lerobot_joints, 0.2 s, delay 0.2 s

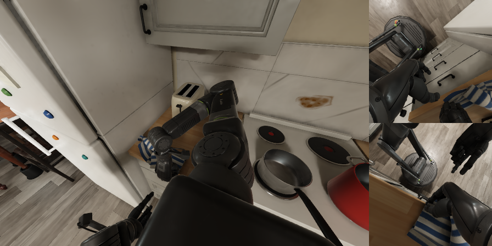R joints 62 83 -89 141 76 -75 -26, 171 -311 18, -17 -51 -84, 0 86 -52, 0, tips 16 39 125, 20 52 126, 7 45 63, -10 43 56, -22 42 51. L joints 79 6 -115 122 -136 50 43, 207 -162 15, 1 -93 -37, 0 -37 93, 39, tips 15 -10 125, 15 -84 125, 6 -44 74, -10 -40 66, -21 -39 60. Torso joints 377. Camera 26 -79 563, 31 -68 -67, -91 -41 0
{"right_j1.pos": 61.6, "right_j2.pos": 83.2, "right_j3.pos": -89.0, "right_j4.pos": 141.2, "right_j5.pos": 76.4, "right_j6.pos": -74.7, "right_j7.pos": -25.9, "right_grip.pos": 0, "right_thumb_x.pos": 16.3, "right_thumb_y.pos": 38.8, "right_thumb_z.pos": 125.0, "right_index_x.pos": 19.7, "right_index_y.pos": 52.1, "right_index_z.pos": 126.1, "right_middle_x.pos": 6.7, "right_middle_y.pos": 44.8, "right_middle_z.pos": 63.0, "right_ring_x.pos": -10.1, "right_ring_y.pos": 43.4, "right_ring_z.pos": 55.7, "right_little_x.pos": -21.8, "right_little_y.pos": 41.7, "right_little_z.pos": 51.1, "left_j1.pos": 78.6, "left_j2.pos": 5.7, "left_j3.pos": -114.8, "left_j4.pos": 122.2, "left_j5.pos": -135.9, "left_j6.pos": 50.1, "left_j7.pos": 42.8, "left_grip.pos": 41, "left_thumb_x.pos": 15.2, "left_thumb_y.pos": -9.6, "left_thumb_z.pos": 124.6, "left_index_x.pos": 15.4, "left_index_y.pos": -83.8, "left_index_z.pos": 125.2, "left_middle_x.pos": 6.2, "left_middle_y.pos": -43.6, "left_middle_z.pos": 74.4, "left_ring_x.pos": -9.9, "left_ring_y.pos": -40.3, "left_ring_z.pos": 66.1, "left_little_x.pos": -21.5, "left_little_y.pos": -38.9, "left_little_z.pos": 59.7, "t1.pos": 377.4}

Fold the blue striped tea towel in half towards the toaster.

{"right_j1.pos": 61.6, "right_j2.pos": 83.2, "right_j3.pos": -89.0, "right_j4.pos": 141.2, "right_j5.pos": 76.4, "right_j6.pos": -74.7, "right_j7.pos": -25.9, "right_grip.pos": 0, "right_thumb_x.pos": 16.8, "right_thumb_y.pos": 56.4, "right_thumb_z.pos": 118.4, "right_index_x.pos": 19.2, "right_index_y.pos": 35.5, "right_index_z.pos": 119.2, "right_middle_x.pos": 6.7, "right_middle_y.pos": 44.9, "right_middle_z.pos": 63.0, "right_ring_x.pos": -10.2, "right_ring_y.pos": 43.7, "right_ring_z.pos": 55.4, "right_little_x.pos": -21.4, "right_little_y.pos": 41.7, "right_little_z.pos": 51.1, "left_j1.pos": 78.6, "left_j2.pos": 5.7, "left_j3.pos": -114.8, "left_j4.pos": 122.2, "left_j5.pos": -135.9, "left_j6.pos": 50.1, "left_j7.pos": 42.8, "left_grip.pos": 41, "left_thumb_x.pos": 15.2, "left_thumb_y.pos": -9.4, "left_thumb_z.pos": 124.6, "left_index_x.pos": 15.4, "left_index_y.pos": -83.9, "left_index_z.pos": 125.1, "left_middle_x.pos": 6.0, "left_middle_y.pos": -43.6, "left_middle_z.pos": 74.9, "left_ring_x.pos": -10.7, "left_ring_y.pos": -40.4, "left_ring_z.pos": 66.2, "left_little_x.pos": -21.0, "left_little_y.pos": -38.9, "left_little_z.pos": 59.0, "t1.pos": 377.4}
